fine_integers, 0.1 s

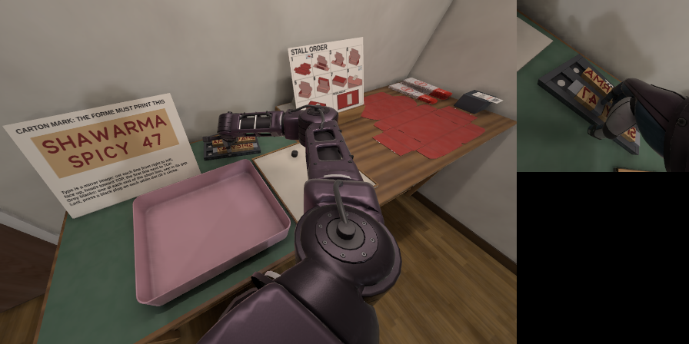R 554 -398 43, 0 0 -100, 79 -61 0, 28, tips 12 11 105, 12 67 106, 5 37 62, -8 34 56, -18 33 50. Base. Head -49 49. Camera 101 -62 523, 43 -50 -75, -76 -65 0
55436,-39768,4253,28192,13777,27,2814,1243,1100,10457,1245,6693,10565,534,3654,6206,-805,3410,5570,-1794,3316,4977,0,0,0,-8596,8488

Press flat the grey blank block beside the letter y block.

55439,-39929,6784,28217,13782,7,1374,1344,2321,10308,1394,5481,10414,534,3654,6006,-805,3410,5370,-1794,3316,4827,-1,-3,0,-8578,8488
